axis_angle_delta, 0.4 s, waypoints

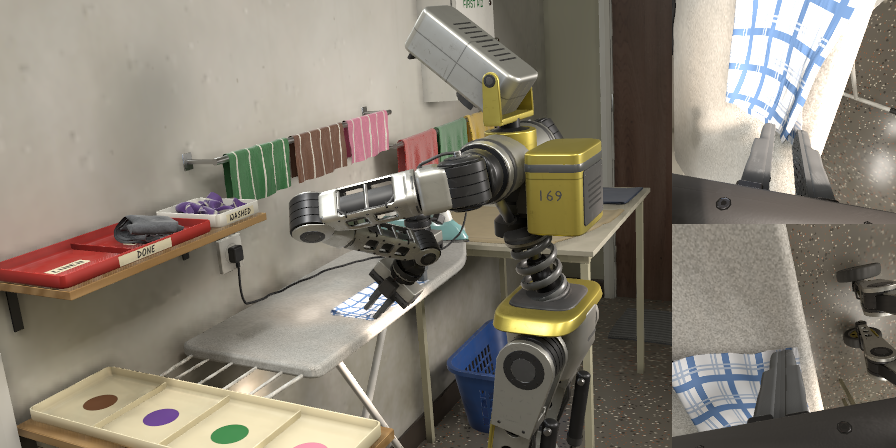R 365 -189 894, 0 0 -100, -100 0 0, 0. L 352 84 904, 67 0 -74, -74 0 -67, 18. Base. Camera -519 1483 1513, 55 -80 -24, -84 -54 -10

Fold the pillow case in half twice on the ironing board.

right position: 0.1 0.0 2.0; rotation: 0.81 -0.44 -0.40 0.1; gripper: 0.0
left position: -0.6 0.1 1.6; rotation: 0.39 0.92 0.08 0.1
base: 0.0 0.0 0.0
